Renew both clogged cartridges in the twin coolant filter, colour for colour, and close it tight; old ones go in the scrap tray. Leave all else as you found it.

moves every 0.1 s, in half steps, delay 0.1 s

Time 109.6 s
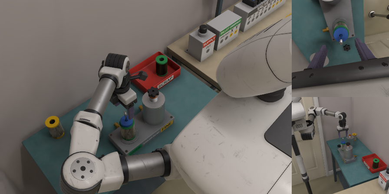C551 R469716414499600501566501425070e456658324

R397490521
R390504523
R390510520
R394526518
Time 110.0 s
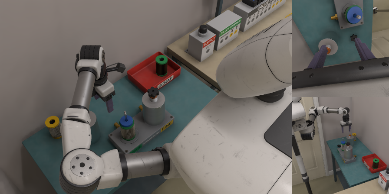C551 R450712417500600500566500425070e455659327

R406550516
R433576512
R461592506
R485588503e490550502
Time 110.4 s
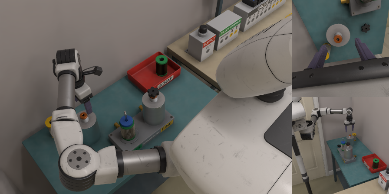C551 R432720420501600500566500425070e452665332

R496572502
R500548503
R500532500
R500522500
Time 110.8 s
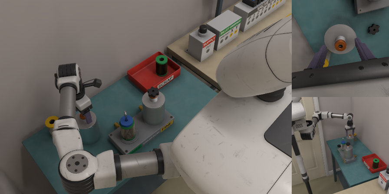C551 R430735420500600500566500425070e451673333

R500518500
R500510500
hold
hold
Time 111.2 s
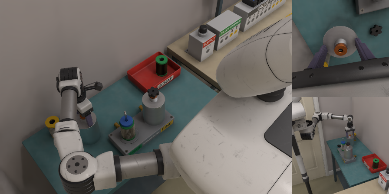C551 R430739420500600500566500425070e451674333

R500500500500500500460
R500500500500500500460
R500500500500500500460
R500500500500500500460
R500500500500500500460
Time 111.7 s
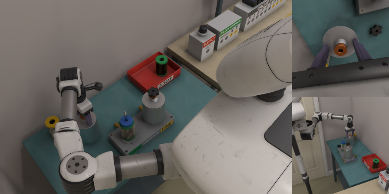C551 R430739420500600500566500425053e451674333

R500500500500500500461
hold
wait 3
R500494500
R500486500
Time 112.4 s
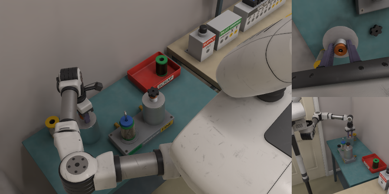C551 R430739420500600500566500425032e451674333

R500470500
R500454500
R500436500
R500428500
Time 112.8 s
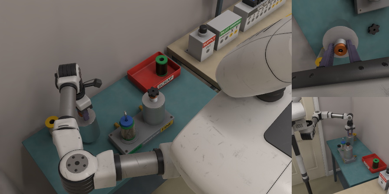C551 R430733420500600500566500425032e451672333

R500420500
R500416500
R499412502
R499412502
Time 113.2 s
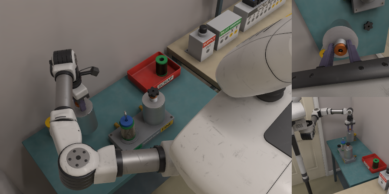C551 R430717420500600500566500425032e452664333

R499412502
R500412500
R501412498
R507410498e511468506
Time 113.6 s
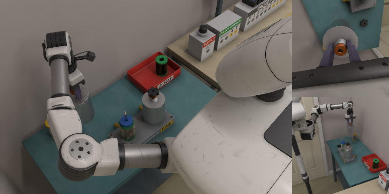C551 R429702420500600500566500425032e454656335

R517414496e512468505
R531422494
R549436491
R566450487
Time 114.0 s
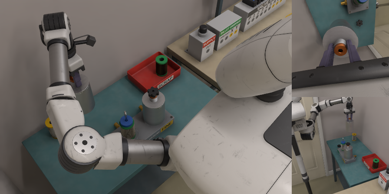C551 R434683420500600500566500425032e457649336

R575468485
R581482484
R585494485
R587498486
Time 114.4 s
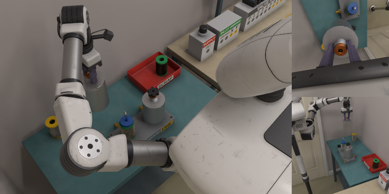C551 R449678417500600500566501425032e460644331

R585498485
R582502485
R570522488e503504484
R553546489
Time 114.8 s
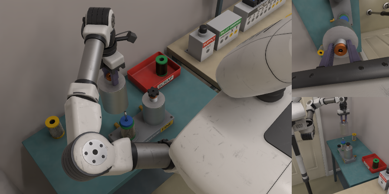C551 R466679414499600500566501425032e463641327

R529570493
R511578496
R500582500
R499580502
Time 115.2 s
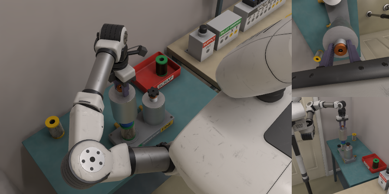C551 R471693413500600500566500425032e462645324

R500576500e484536500
R501570498
R501558498
R501544498
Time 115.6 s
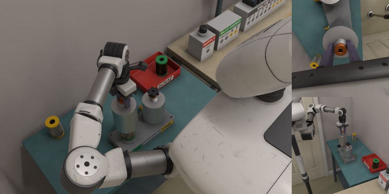C551 R471709413500600500566500425032e459652324

R500528500
R501518498
hold
hold
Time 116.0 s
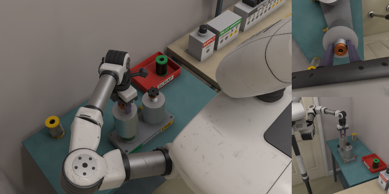C551 R471715413500600500566500425032e458655324

hold
R498500499
R498504499
R500508500
R502506501
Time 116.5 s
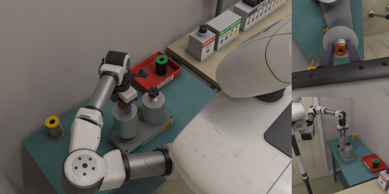C551 R471716413500600500566500425032e458655324

R502506501
R500506500
R500508500
R500506500
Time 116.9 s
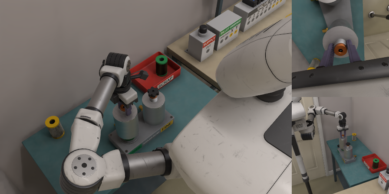C551 R471718414500600500566500425032e457656324

R500502500
hold
hold
R500500500
R500504500
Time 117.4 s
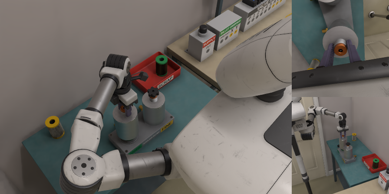C551 R471719414500600500566500425032e457656324

R503506500
R503506500
R500506500
R500508500
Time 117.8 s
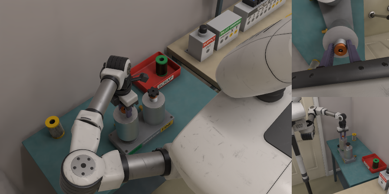C551 R471721414500600500566500425032e457657325

R500506500
R500506500
R500506500
R501506498
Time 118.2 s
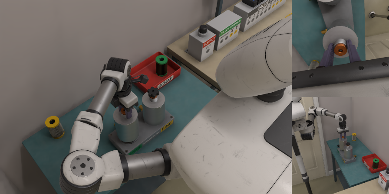C551 R471723414500600500566500425032e456658325

R501506498
R498506499
hold
R500498500
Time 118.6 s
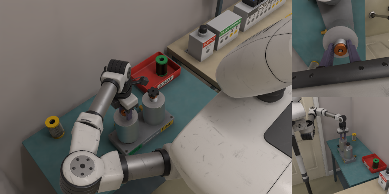C551 R471725413500600500566500425032e456659325

hold
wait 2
R500502500
R500506500
R500508500
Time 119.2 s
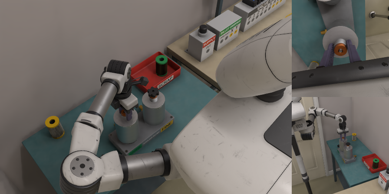C551 R471726413500600500566500425032e456659325

R500506500
R501506498
R501506498
R500506500
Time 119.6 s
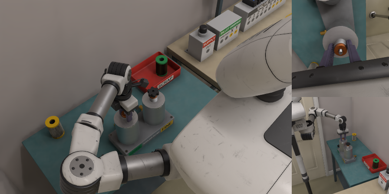C551 R471728413500600500566500425032e456660325

R500506500
R500504500
hold
hold
R500504500500500500528
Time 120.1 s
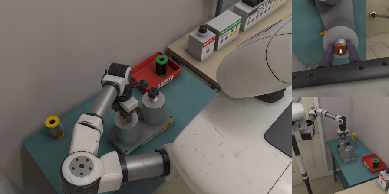C551 R471729413500600500566500425032e456660325

hold
hold
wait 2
R500502500
hold
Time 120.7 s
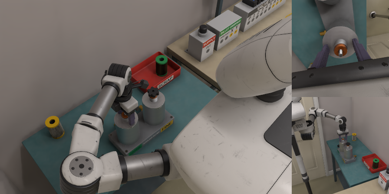C551 R471729413500600500566500425060e456660325

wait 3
R500490500
R500478500
R500460500
R500444497e508482494
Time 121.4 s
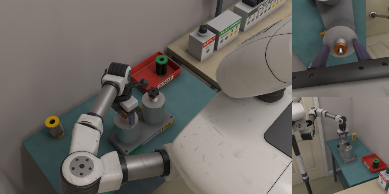C551 R471727413500600500566500425060e456660325

R489432488
R473432473
R450456453
R433486439
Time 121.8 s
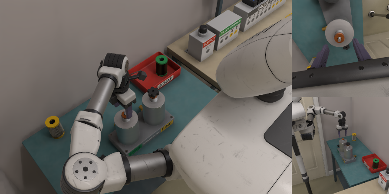C551 R469715411500600501566501425060e459655321

R425508430
R425520430
R433542437
R444566448e512548458
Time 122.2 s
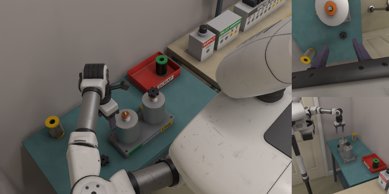C551 R455714398500600501566500425060e464658308

R463586466
R480598483
R494602495
R498604499
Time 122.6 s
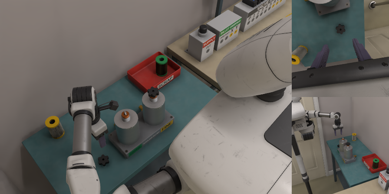C551 R447730390500600500566500425060e466668302

R501602498
R501602498
R500594500
R500584500
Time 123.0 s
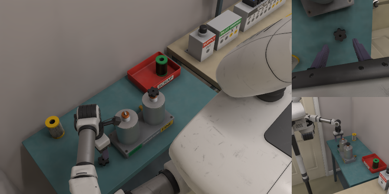C551 R447751389500600500566500425060e464678302

R500564500e499542502
R500546500e500532500
R500528500
R500520500
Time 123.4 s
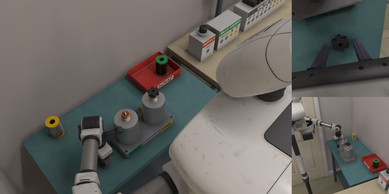C551 R447765389500600500566500425060e463686303

R500514500
R500512500
R500508500
hold
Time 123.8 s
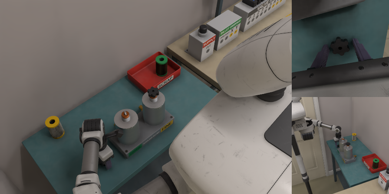C551 R447769389500600500566500425060e463688304

hold
hold
R499500502500500500460
R499500502500500500460
R500500500500500500460
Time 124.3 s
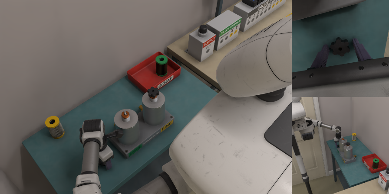C551 R447769390500600500566500425060e463688304

hold
hold
R500500500500500500460
R500500500500500500490
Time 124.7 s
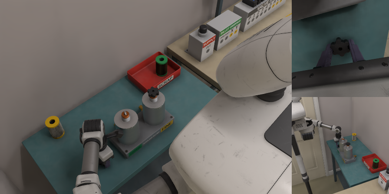C551 R447769390500600500566500425041e463688304

R500500500500500500490
R500500500500500500490
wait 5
R500488500
R500476500
R500454500
R500438500
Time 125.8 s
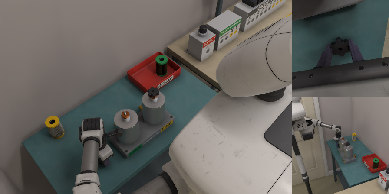C551 R447766390500600500566501425040e463687303

R500414500
R500400500
R500392500
R500390500
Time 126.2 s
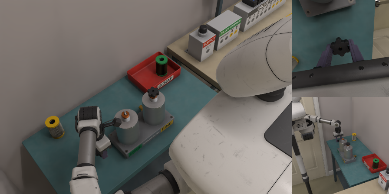C551 R447748390499600501566501425040e464678302

R500390500
R502390501e509452502
R506390505
R514394512
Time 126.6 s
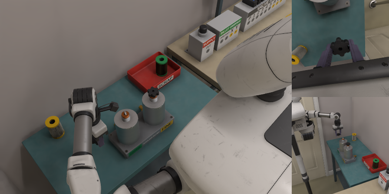C551 R447726390500600501566501425040e466667301

R531410528
R550430547
R566456565
R573478571
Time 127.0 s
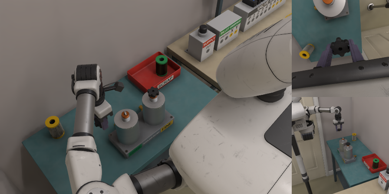C551 R454709397499600500566501425040e466657306

R575496573e471482569
R570508569
R552524551
R533538530
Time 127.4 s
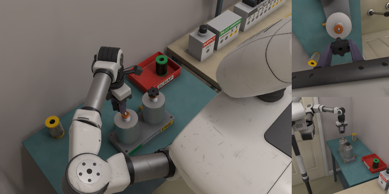C551 R467708410500600500566500425040e460652320

R514536512
R505528504
R500520500
R500516500
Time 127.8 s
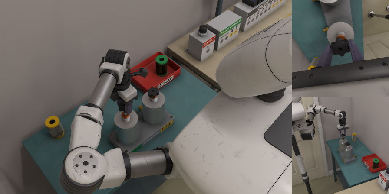C551 R471715414500600500566500425040e458653324

R498510499
hold
hold
hold
R500502500
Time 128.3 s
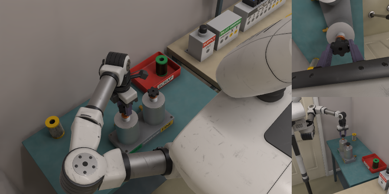C551 R471717413500600500566500425040e458654324

R501506498
R503510500
R500510500
R500508500
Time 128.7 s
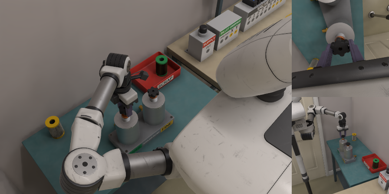C551 R471718413500600500566500425040e458654324

R500508500
R500508500
R500510500
R500508500
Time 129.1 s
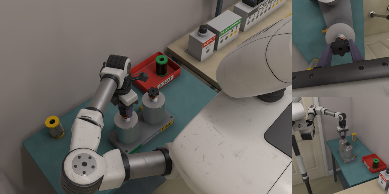C551 R471720413500600500566500425040e457655324

R500508500
hold
hold
R502504501500518500500
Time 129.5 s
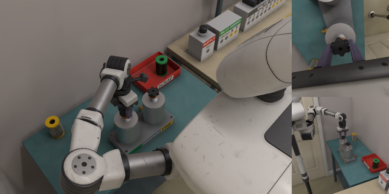C551 R471721413500600500566501425040e457655324

R502504501500538500500
R500504500500550500500
R500504500500552500500
R500504500500552500500e493526499
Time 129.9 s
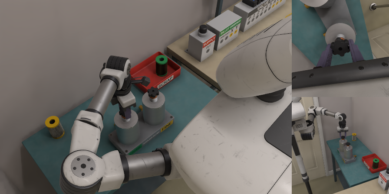C551 R471721413500600500545500411040e457657324

R500506500500554500500
R502504501500574500500
R502504501500598500500
R502504501500612500500
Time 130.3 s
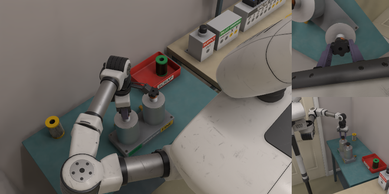C551 R471721413500600500502500400040e455662324

R502504501500614500500
R502504501500614500500
R502504501500614500500e492536504
R502504501500614500500
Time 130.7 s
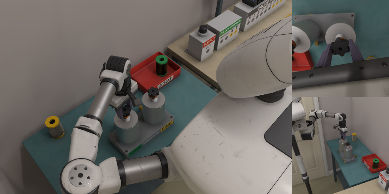C551 R471721413500600500431500428040e454667325

R502504501500614500500
R502504501500614500500
R502504501500614500500
R502504501500616500500
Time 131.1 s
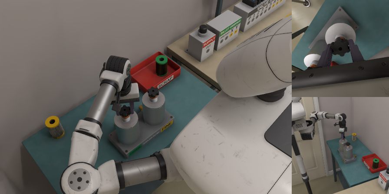C551 R471721413500600500400500497040e453673325

R502504501500616500500e499508502
R500504500500614500500e501494498
R500504500500614500500
R500504500500614500500
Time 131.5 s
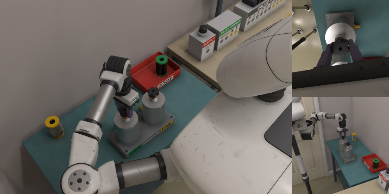C551 R471721414500600500421500562040e453675326

R502504501500614500500e497516503
R502504501500614500500e501488498
R502504501500614500500
R500506500500614500500
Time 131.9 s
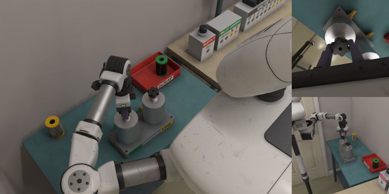C551 R471721414500600500498500600040e453675326

R500506500500616500500
R500506500500616500500e501492498
R502506501500614500500e503480497
R500506500500614500500
